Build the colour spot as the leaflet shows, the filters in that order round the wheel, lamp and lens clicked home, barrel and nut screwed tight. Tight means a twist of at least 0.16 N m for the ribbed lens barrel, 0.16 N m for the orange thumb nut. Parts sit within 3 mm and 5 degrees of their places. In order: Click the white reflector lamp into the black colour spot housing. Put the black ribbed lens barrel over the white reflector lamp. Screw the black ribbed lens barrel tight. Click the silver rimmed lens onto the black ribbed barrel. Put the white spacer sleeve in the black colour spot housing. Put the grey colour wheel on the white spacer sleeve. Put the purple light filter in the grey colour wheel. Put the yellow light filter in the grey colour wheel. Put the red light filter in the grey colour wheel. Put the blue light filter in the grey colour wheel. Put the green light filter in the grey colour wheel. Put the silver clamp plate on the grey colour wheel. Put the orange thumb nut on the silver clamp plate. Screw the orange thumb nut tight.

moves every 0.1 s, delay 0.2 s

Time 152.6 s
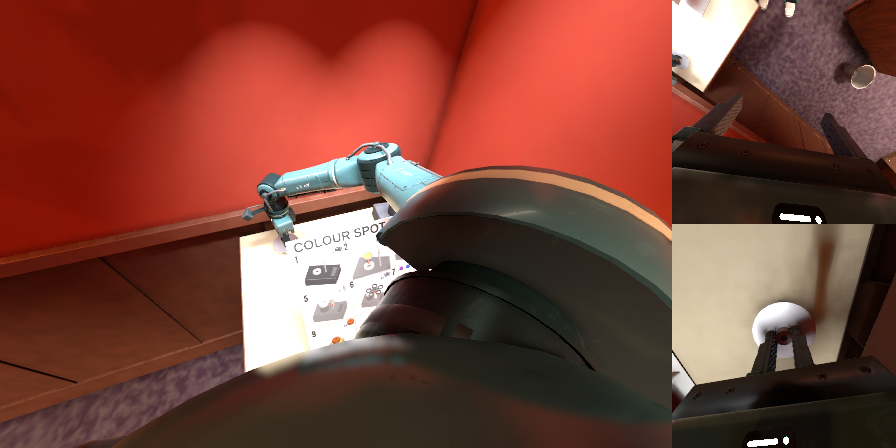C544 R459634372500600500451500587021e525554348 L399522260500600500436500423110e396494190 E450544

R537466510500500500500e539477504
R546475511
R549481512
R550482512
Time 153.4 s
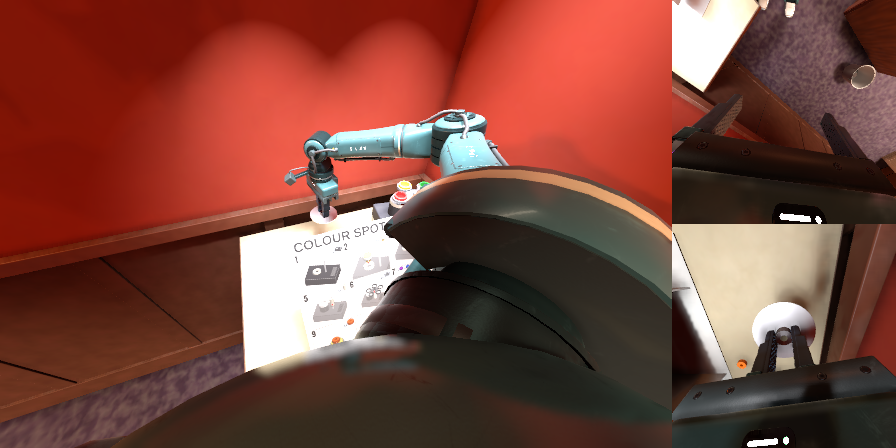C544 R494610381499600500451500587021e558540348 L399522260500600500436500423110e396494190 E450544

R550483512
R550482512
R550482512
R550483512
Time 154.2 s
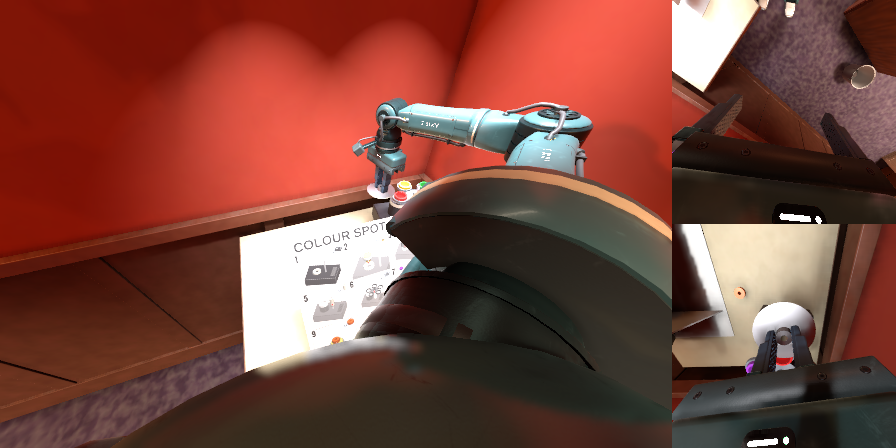C544 R539595391499600500450499587021e585534334 L399522260500600500436500423110e396494190 E450544

R550485513
R551488513e507501493
R552493512e505502496
R550499511499500499500e503501498
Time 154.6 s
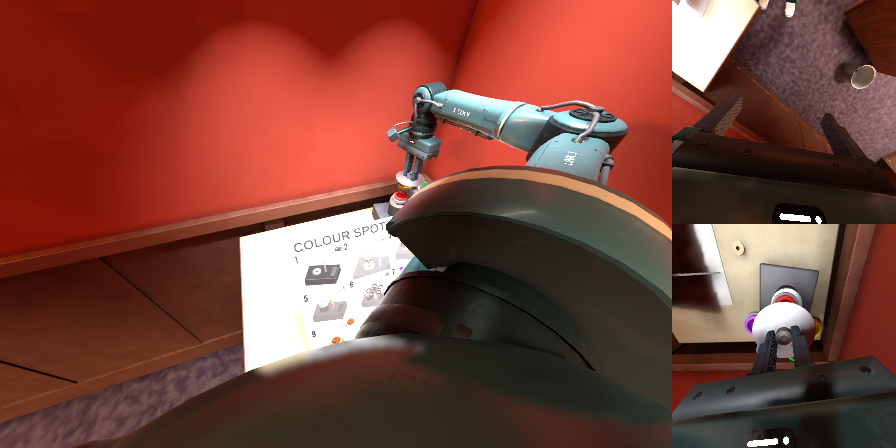C544 R558589396500600500450499587021e591533328 L399522260500600500436500423110e396494190 E450544

R536511508e499500502
R519521505e498500502
R508516502e500501501
hold
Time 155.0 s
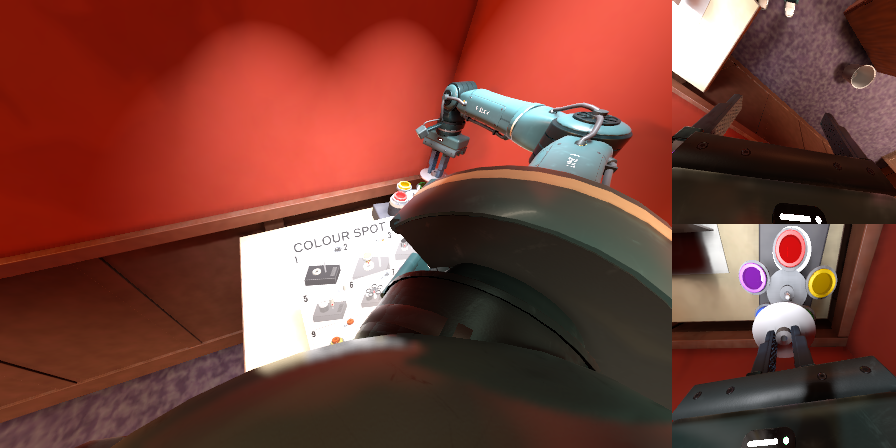C544 R579591401500600500450500587021e592534327 L399522260500600500436500423110e396494190 E450544

R500500500
hold
R498500500
R491501499
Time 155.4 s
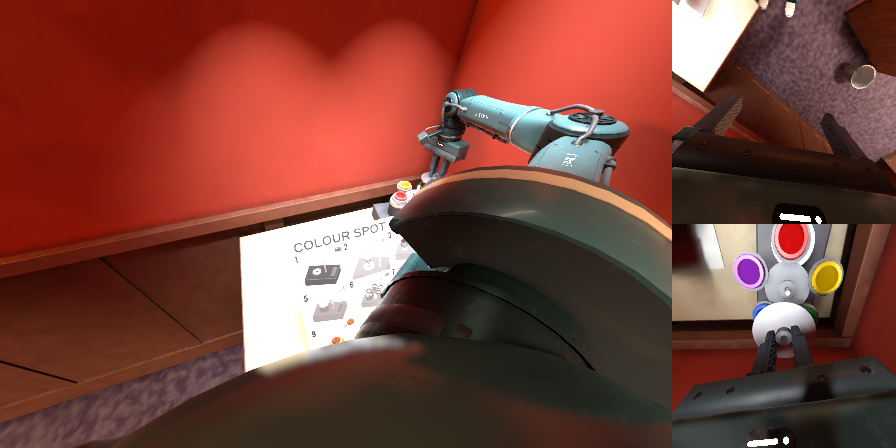C544 R581594402500600500450500587021e591534328 L399522260500600500436500423110e396494190 E450544

R483502497
R479502496
R479502496500500501500
R482504496
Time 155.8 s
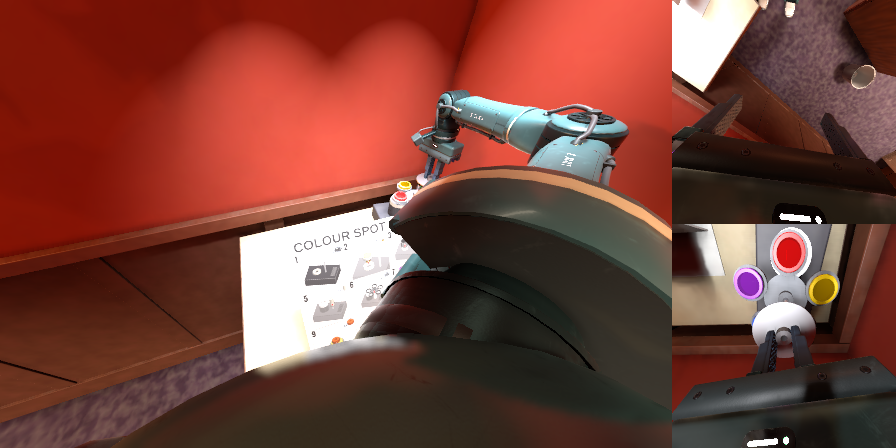C544 R575594401501600500450500587021e591534328 L399522260500600500436500423110e396494190 E450544

R486506497
R492504499
hold
hold
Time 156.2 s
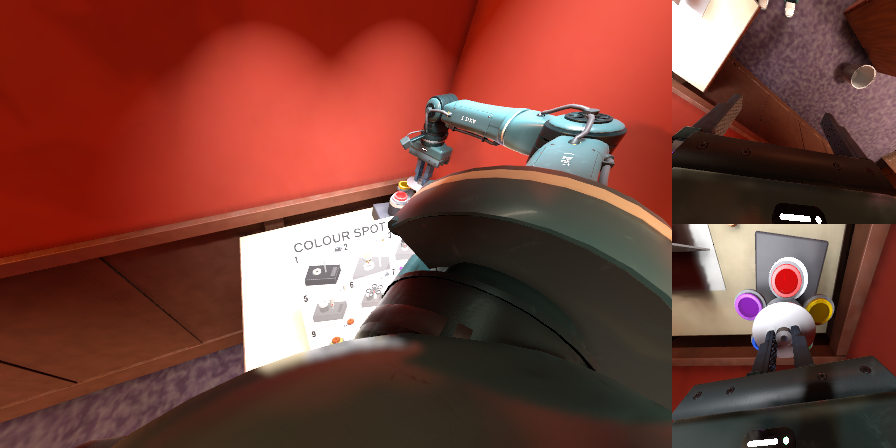C544 R568596400500600500450500587021e591534328 L399522260500600500436500423110e396494190 E450544

hold
R500504499
R500508499
R501510500
R501512500
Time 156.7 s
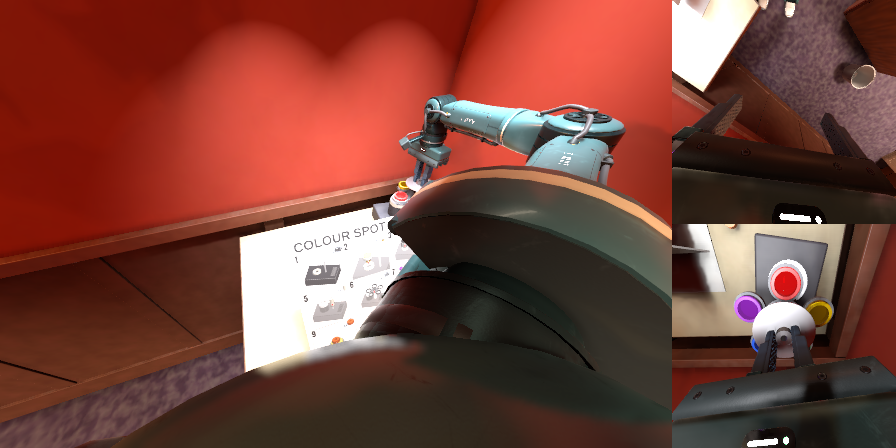C544 R568597399500600500450500587021e591534328 L399522260500600500436500423110e396494190 E450544

R500514500
R499514500
R500510500
hold
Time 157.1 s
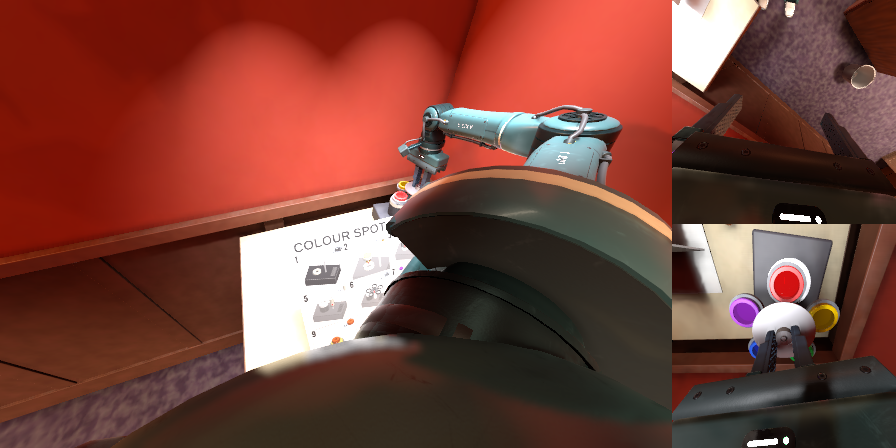C544 R568602399500600500451500587021e590534329 L399522260500600500436500423110e396494190 E450544

hold
hold
R500501500500501500500
R500501500500503500500
R500501500500505500500
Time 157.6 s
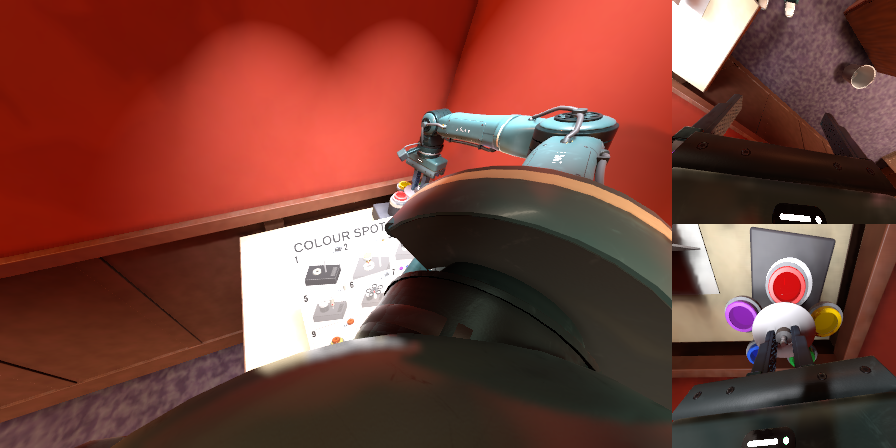C544 R568605399500600500451500587021e590534329 L399522260500600500436500423110e396494190 E450544

R500501500500504500500
hold
hold
R500500500
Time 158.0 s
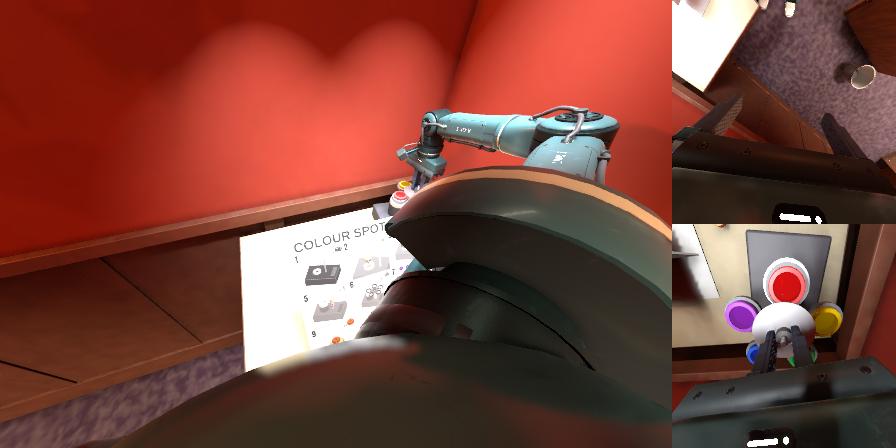C544 R568605400500600500455499589021e590534329 L399522260500600500436500423110e396494190 E450544

R500499500500500500515
R500499500500500500511
hold
hold
R500498501
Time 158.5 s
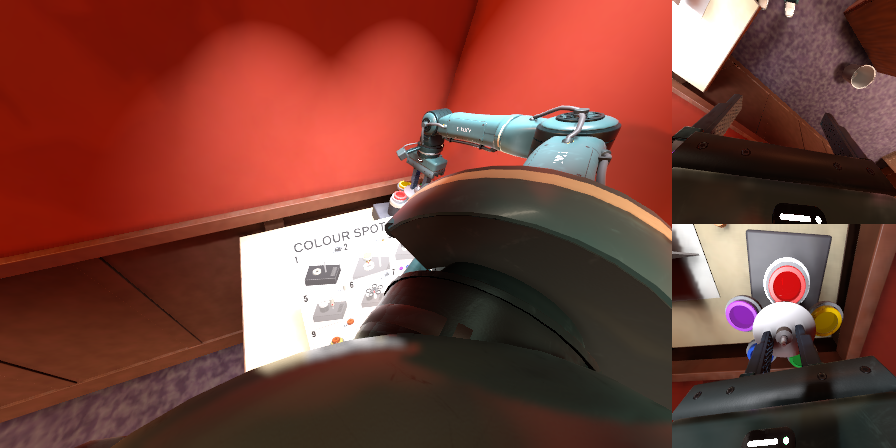C544 R568604399500600500455499589032e590534329 L399522260500600500436500423110e396494190 E450544

R500485501500501499500
R497472498500503499512
R486472487501510498500
R473480477502516496500e510501491
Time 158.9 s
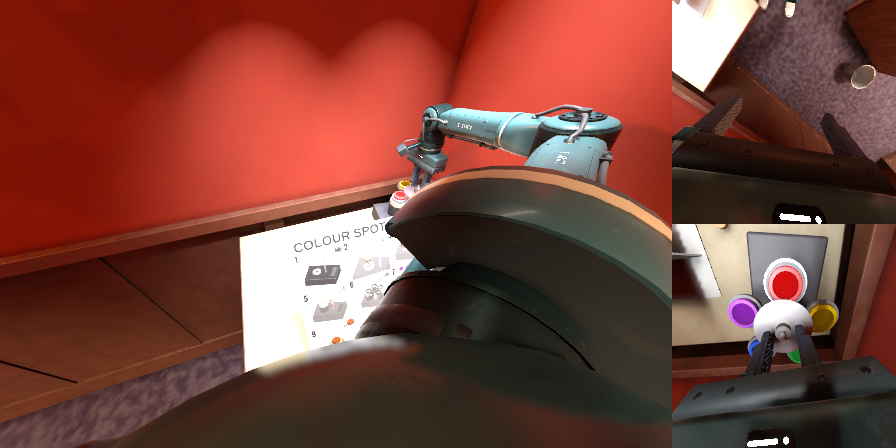C544 R568600399500600500456500590032e590534329 L399522260500600500436500423110e396494190 E450544

R465489470502521495500
R462496468502525495500
R461501466501527494500
R460503465500529494500
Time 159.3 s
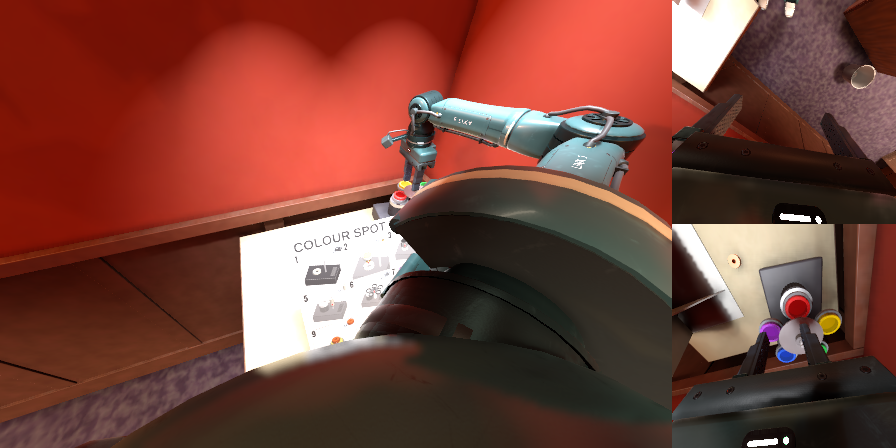C544 R556592389506600502481499598044e594533325 L399522260500600500436500423110e396494190 E450544

R461509466500530494500
R465517468499530494500
R475531476498529494500
R487544485497528495500
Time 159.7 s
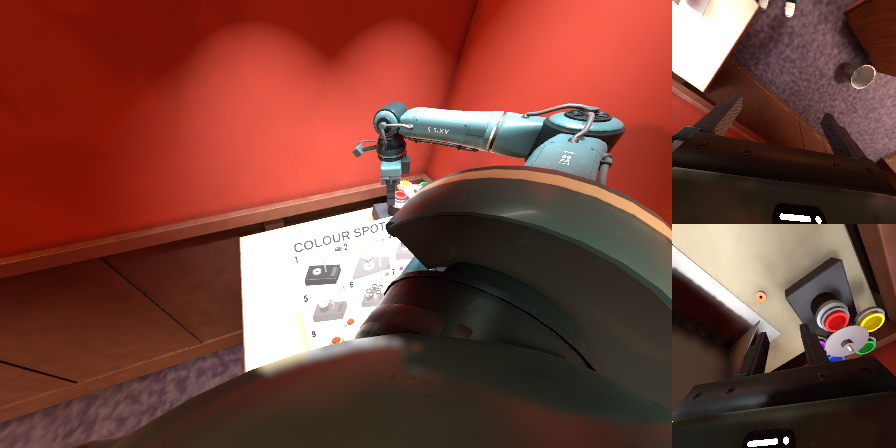C544 R541594375515599498519499598044e590533329 L399522260500600500436500423110e396494190 E450544

R497550490497525496500
R503550492498521497500
R506543493499515498500
R506533493499509499500
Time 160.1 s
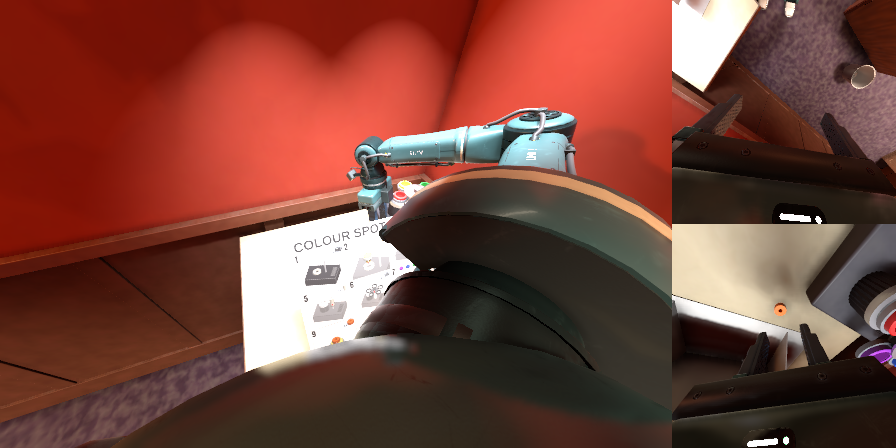C544 R534614367520597485561500579044e583536335 L399522260500600500436500423110e396494190 E450544

R503518496
R501506499500501500500
hold
hold
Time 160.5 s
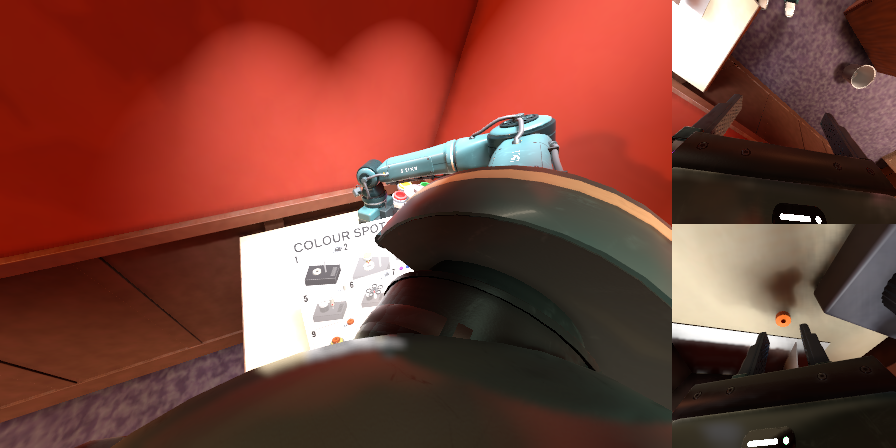C544 R536626365520596481570500571044e580538338 L399522260500600500436500423110e396494190 E450544

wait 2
R501511498
R503521495
R504523495
R504519496
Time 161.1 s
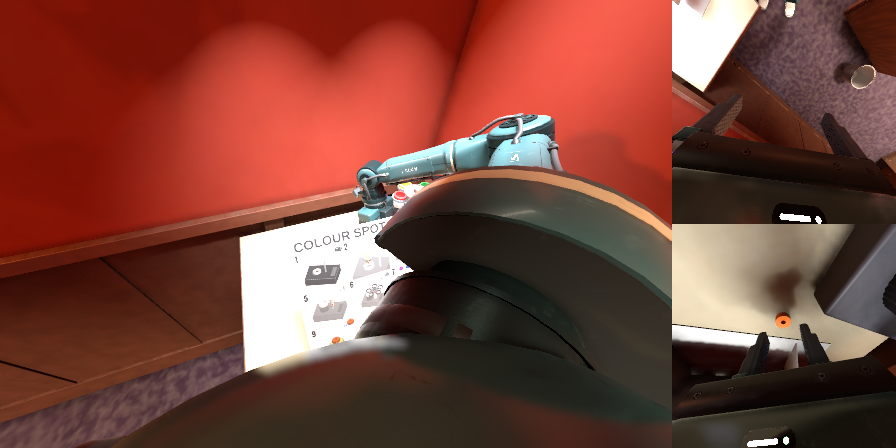C544 R536628365519596481570500571044e579538338 L399522260500600500436500423110e396494190 E450544

R504517496
R503515496
R502509497
hold
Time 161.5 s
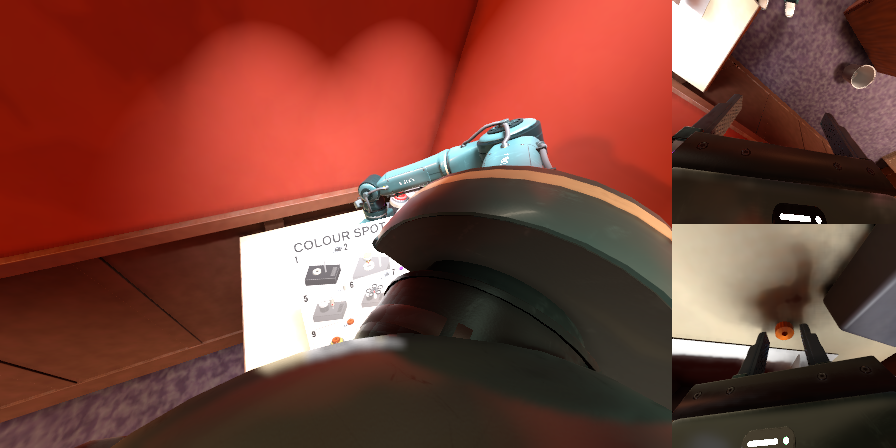C544 R537636363520596481570500571044e577540339 L399522260500600500436500423110e396494190 E450544

R500500500
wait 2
R500500501
R501500501500500500460
R501500500500500500460
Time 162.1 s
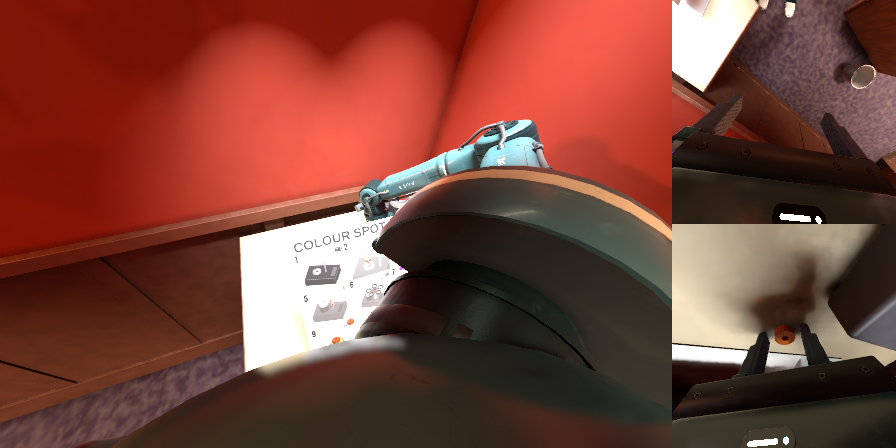C544 R538639362520596481570500571044e577541339 L399522260500600500436500423110e396494190 E450544

R500500500500500500460
R500500500
hold
hold
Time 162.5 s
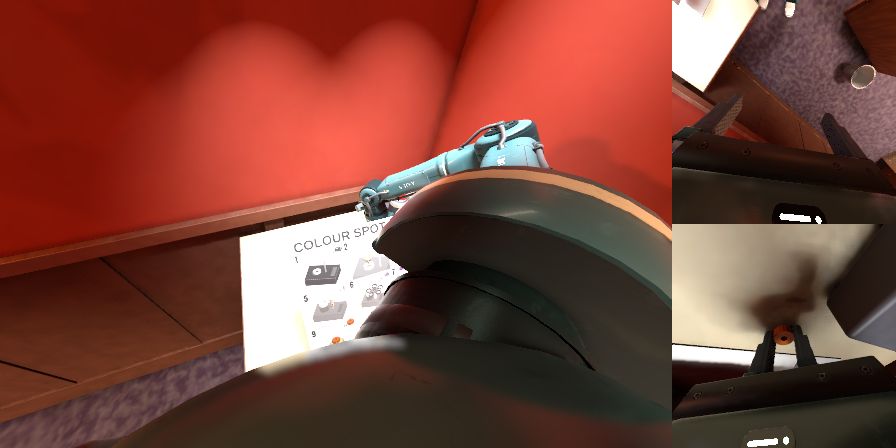C544 R538639362520596481570500571025e577541339 L399522260500600500436500423110e396494190 E450544

R500497501
R497484503
R494470506500499500500
R493457507500497500500
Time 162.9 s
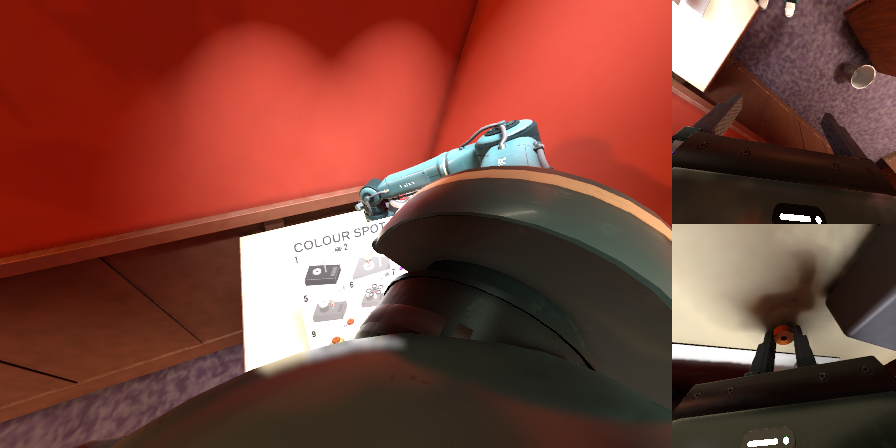C544 R538639363520596481570500571024e577541339 L399522260500600500436500423110e396494190 E450544

R494450506500496500500
R497447505500496499500
R502447505499496499500
R511452512499495499500
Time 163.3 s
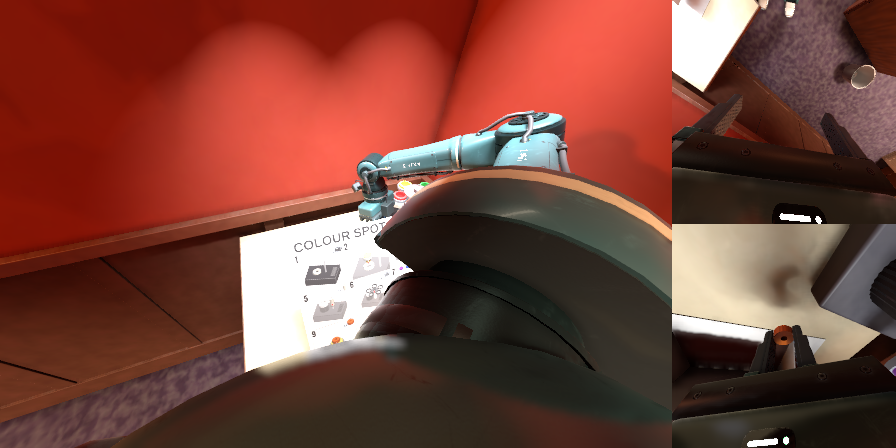C544 R536618365520596483567500574024e581537336 L399522260500600500436500423110e396494190 E450544

R521459521499495500500
R530470529499495500500e507500494
R536480534500495499500e504502497
R537485536500494499500
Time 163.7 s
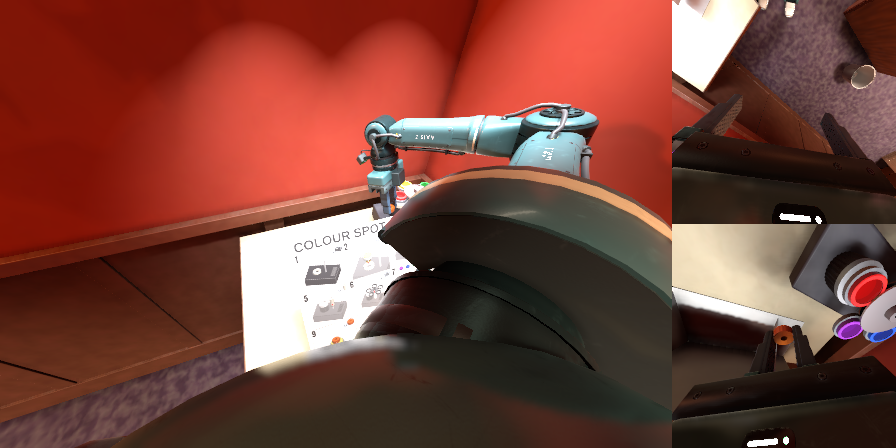C544 R542598372521596483561501579024e586533333 L399522260500600500436500423110e396494190 E450544

R538487537500494499500
R539488537500495499500
R537490535500496500500
R531500526
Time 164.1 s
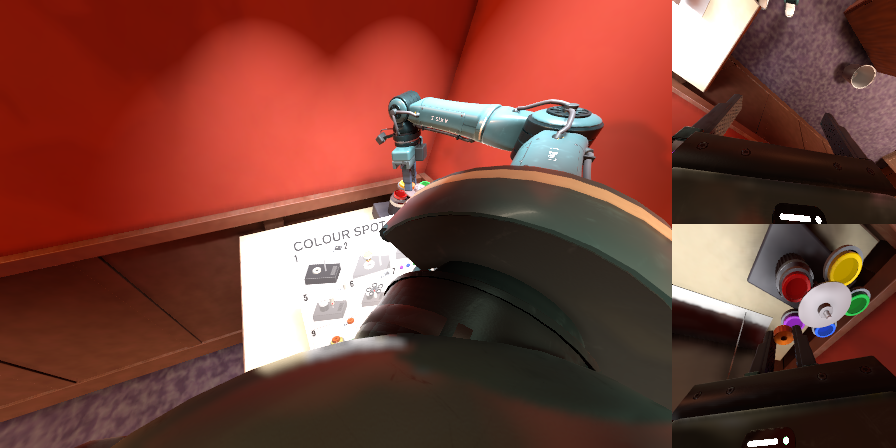C544 R559591388523596485554501584024e586533332 L399521260500600500436500423110e396493190 E450544

R523509516501498499500
R513509508
hold
hold
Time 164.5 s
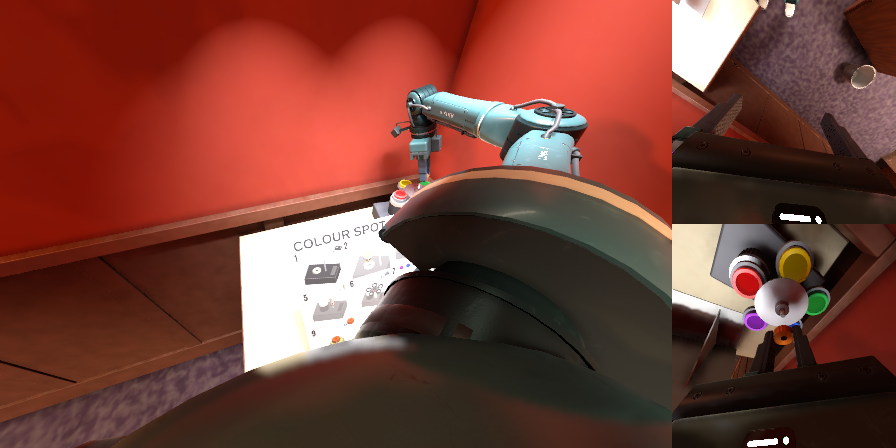C544 R571591398523596486551500586024e584534335 L399521260500600500436500423110e396493190 E450544

hold
R495506502
R492511503
R494509503
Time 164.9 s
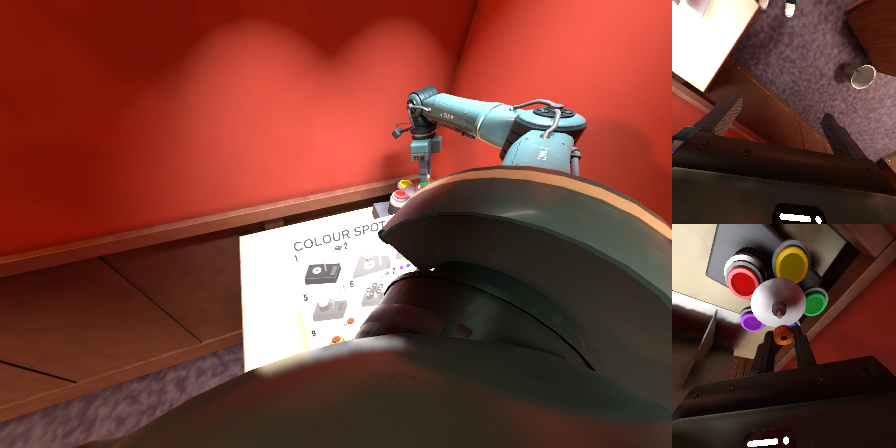C544 R571592398524596486551500586024e584534335 L399521260500600500436500423110e396493190 E450544

R498503501
hold
hold
R500503500
